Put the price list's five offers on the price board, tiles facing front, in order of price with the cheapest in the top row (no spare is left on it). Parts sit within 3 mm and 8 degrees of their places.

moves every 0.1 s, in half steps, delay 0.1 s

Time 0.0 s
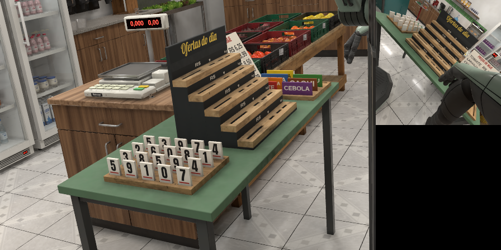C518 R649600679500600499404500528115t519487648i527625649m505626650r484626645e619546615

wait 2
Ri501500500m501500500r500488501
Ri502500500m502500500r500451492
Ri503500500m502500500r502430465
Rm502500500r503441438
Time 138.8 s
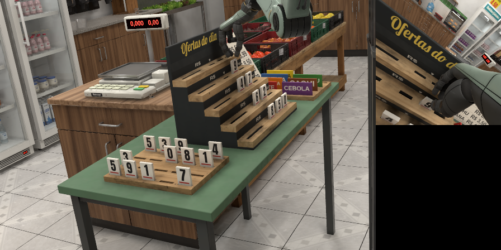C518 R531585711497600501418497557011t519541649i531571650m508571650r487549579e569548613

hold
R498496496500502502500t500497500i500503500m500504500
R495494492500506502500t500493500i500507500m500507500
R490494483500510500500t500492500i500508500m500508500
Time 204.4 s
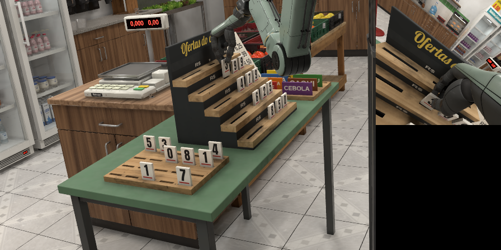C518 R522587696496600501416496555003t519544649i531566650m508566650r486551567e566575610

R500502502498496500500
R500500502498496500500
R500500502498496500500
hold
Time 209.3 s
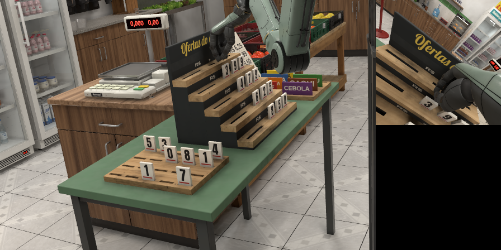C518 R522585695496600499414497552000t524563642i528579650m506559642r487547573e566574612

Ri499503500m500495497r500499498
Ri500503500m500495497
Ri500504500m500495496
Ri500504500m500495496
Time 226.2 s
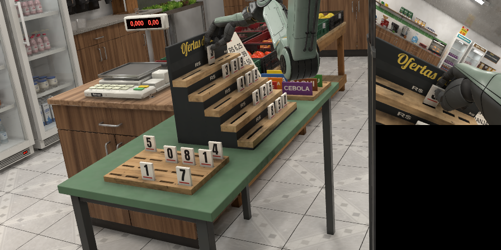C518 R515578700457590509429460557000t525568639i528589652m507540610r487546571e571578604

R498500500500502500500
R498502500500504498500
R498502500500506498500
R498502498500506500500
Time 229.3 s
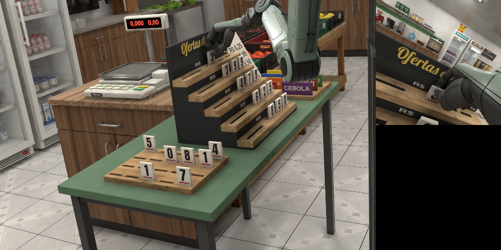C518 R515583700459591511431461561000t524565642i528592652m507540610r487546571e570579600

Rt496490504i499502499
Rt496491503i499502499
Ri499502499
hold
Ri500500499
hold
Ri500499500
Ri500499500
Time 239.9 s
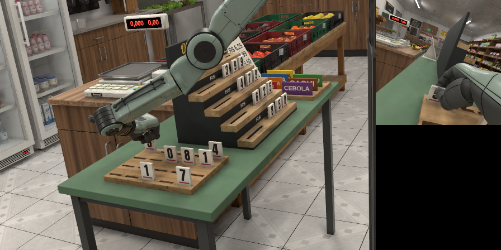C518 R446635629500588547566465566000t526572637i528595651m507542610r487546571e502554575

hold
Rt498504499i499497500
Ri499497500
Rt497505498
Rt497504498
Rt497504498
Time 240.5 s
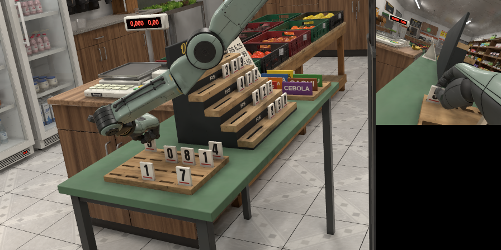C518 R446635629500588547566465566000t525572638i527593651m507542610r487546571e502554575

hold
Rt497497502i500499500
Rt496493504i500499500
Rt496490505i500499500
Rt496490505
Rt497493503i500501500
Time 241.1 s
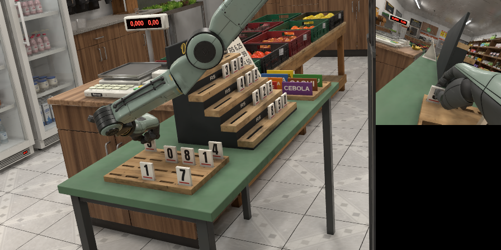C518 R446635629500588547566465566000t525567641i527592651m507541611r487546571e502554575

Rt499498500i500501500
Rt499501499
Rt499501499
hold
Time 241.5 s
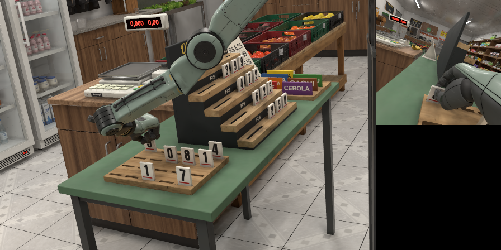C518 R446635629500588547566465566000t525568640i528593651m507541611r487546571e502554575

hold
Ri500495500
Ri500496500
Ri500496500
Rt498497501i500495499
Rt497495502
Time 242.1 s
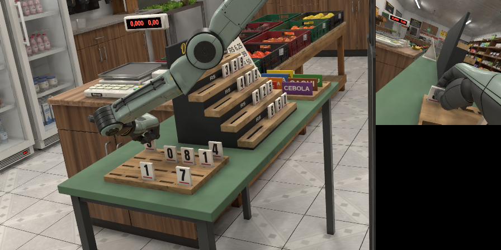C518 R446635629500588547566465566000t525567640i528590651m507541611r487546571e502554575

Rt496493502
Rt495493503
Rt495495502
Rt495498501
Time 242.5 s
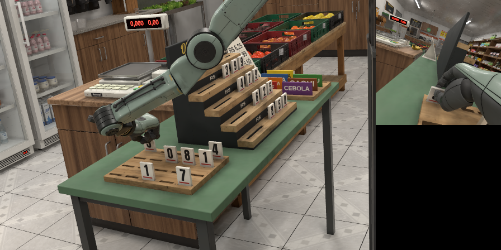C518 R446635629500588547566465566000t525564641i528587650m507540610r487546571e502554575

hold
hold
R502496502
R502492504
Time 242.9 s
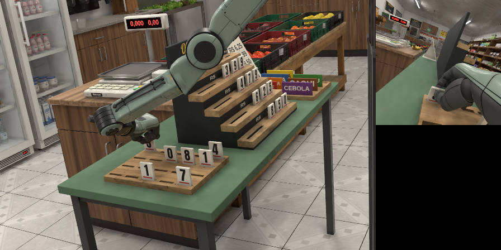C518 R446635629500588547566465566000t524565641i528587650m507540610r487546571e503555575

R502488504
R502486502
R500486500
R500484500
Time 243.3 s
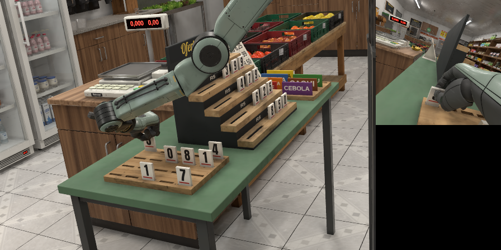C518 R446632629500588547566465566000t524565641i528587650m507540610r487546571e506557575

R502478500500496498500
R504470500500494500500
R510462501502492500500
R515458505502490500500
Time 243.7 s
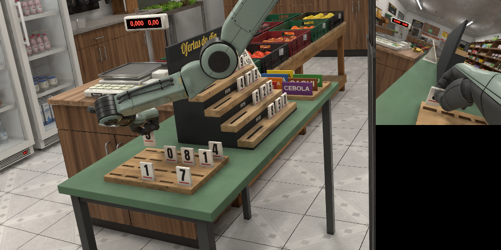C518 R447626629498588547563465569000t524565641i528587650m507540610r487546571e513563574

R521454504500488500500
R525452506500488500500
R531450507500486500500
R535448508502484500500
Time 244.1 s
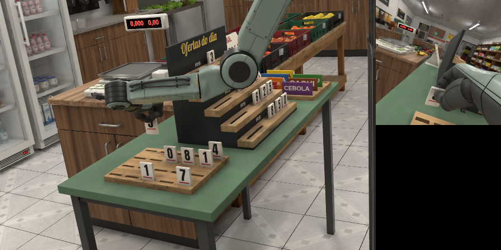C518 R452615630493589546556465575000t524565641i528587650m507540610r487546571e527572574

R541446508502484500500
R545442507500482500500
R549440507500482500500
R551438507502482500500
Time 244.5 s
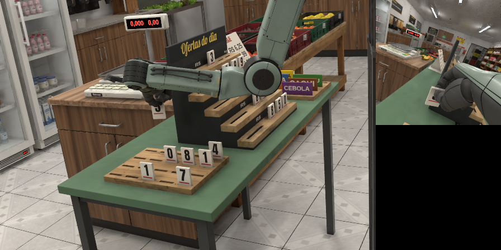C518 R461602632487589544546466582000t524565641i528587650m507540610r487546571e542578574

R551438509502480500500
R549438509500480500500
R549440511500480500500
R552440513502480500500
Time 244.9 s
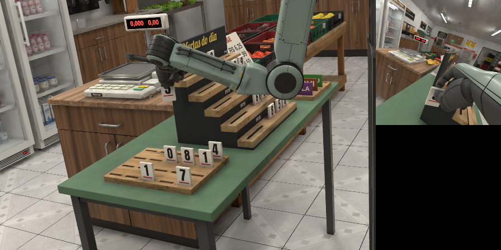C518 R472589634480589541532467589000t524565641i528587650m507540610r487546571e556581573

R554442517502480500500
R557446524500478500500
R560454534500478498500
R561462544500478500500
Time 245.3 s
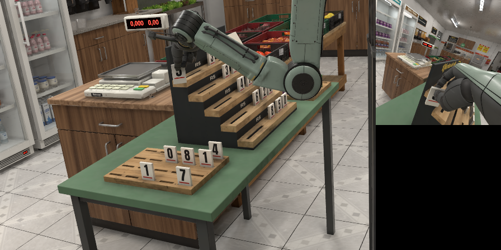C518 R484577639474589536517467593000t524565641i528587650m507540610r487546571e568583573

R557472550500476500500
R551482551502478500500
R545488552502482500500
R542494552502484500500
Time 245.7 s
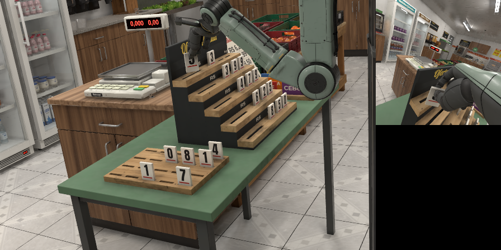C518 R495572650468590531501468595000t524565641i528587650m507540610r487546571e577583569

R537498550502484500500
R535500549500484502500
R537500550500484502500
R539500550502486500500
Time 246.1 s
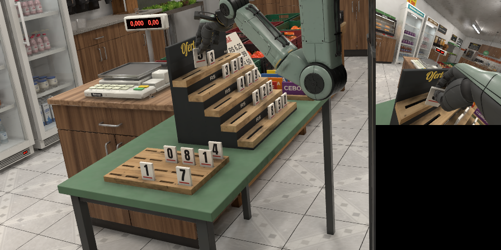C518 R503572661464590526488468594000t524565641i528587650m507540610r487546571e577583567

R539500550502486500500
R539500550500484500500
R542502552500484500500
R544502556500482500500
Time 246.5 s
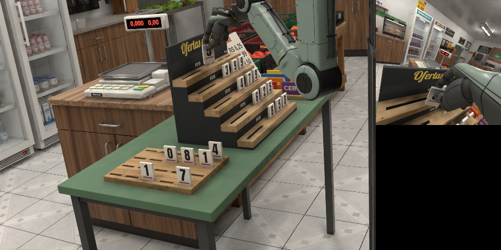C518 R512572672461589522477468592000t524565641i528587650m507540610r487546571e574583570

R546500562500480498500
R545498568500478498500
R541500570500478500500
R538502575500478500500
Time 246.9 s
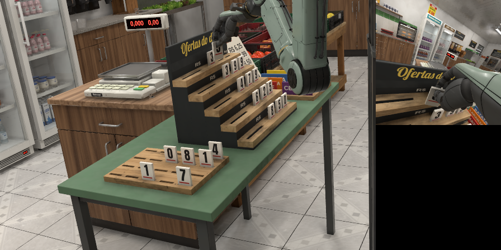C518 R521572686458590515461468586000t524565641i528587650m507540610r487546571e571582584

R530502575500476500500
R522500574500476500500
R515502573500480500500
R507504566502482500500
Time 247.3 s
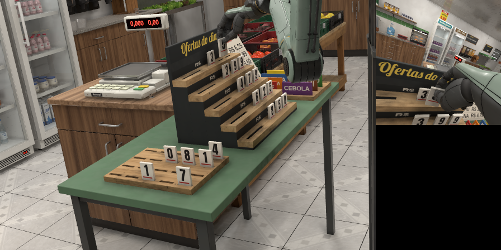C518 R526573702456590507446468578000t524565641i528587650m507540610r487546571e573577604

R500506556502482500500
R495508545500484500500
R492510535500488500500
R492510525502492500500
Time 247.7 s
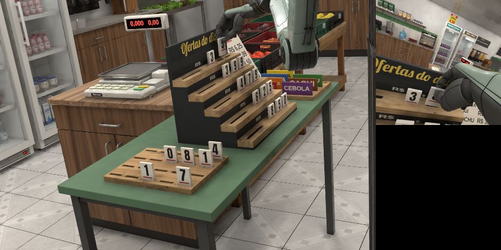C518 R525575713456590501437468571000t524565641i528587650m507540610r487546571e573572616

R492510517502492502500
R493512509
R494510505500498500500
R496506502500498500500
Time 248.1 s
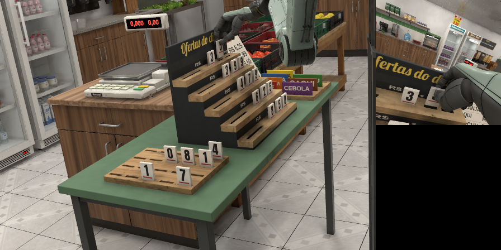C518 R524577715455589500434467568000t524565641i528587650m507540610r487546571e573571619

hold
hold
hold
R500500500500502498500
R500502500498504496500
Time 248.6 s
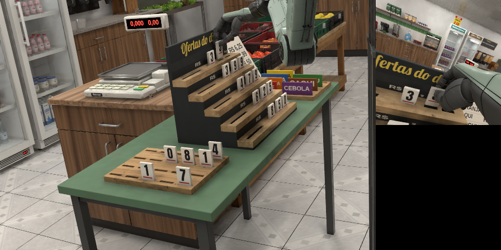C518 R524577715455589499434467568000t524565641i528587650m507540610r487546571e573571619

R500504498
R500506498500504498500
hold
hold
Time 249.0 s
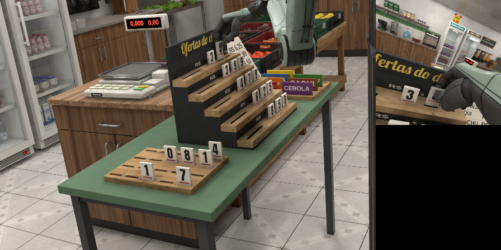C518 R524578715457590500435469570000t524565641i528587650m507540610r487546571e573572618

hold
hold
R500502500498500498500
hold
